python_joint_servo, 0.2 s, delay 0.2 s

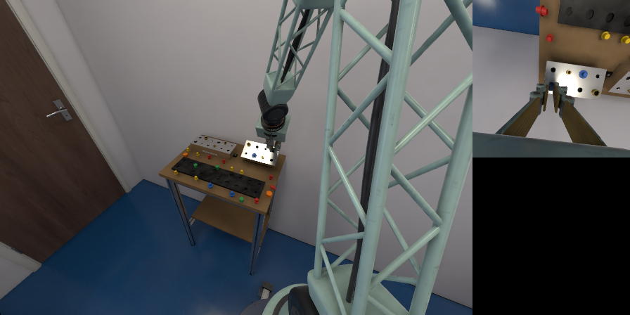R joints 14 19 134 -93 15 120, 644 -248 1016, 36 -37 -86, 70 71 0, 11. Torso joints 82. Base. Head -21 39. Camera 60 179 1523, 72 -28 -63, -36 -93 0
arm.servo_j([0.248, 0.338, 2.344, -1.631, 0.269, 2.100])
arm.gripper.move(0.011)
torso.move(0.082)
base.move(0.000, 0.000, 0.000)
head.move(-0.367, 0.682)

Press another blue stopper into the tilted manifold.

arm.servo_j([0.244, 0.364, 2.377, -1.991, 0.325, 2.466])
arm.gripper.move(0.006)
head.move(-0.365, 0.683)
